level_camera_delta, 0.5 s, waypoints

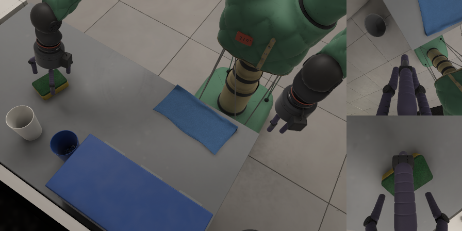R -331 823 554, -18 97 -12, -71 -22 -67, 102. L 339 712 358, 0 100 0, -81 0 58, 26. Camera 857, 7 88 47, 100 -7 0

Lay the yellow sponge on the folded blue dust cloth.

R500509501500500500460 L500500500500500500500
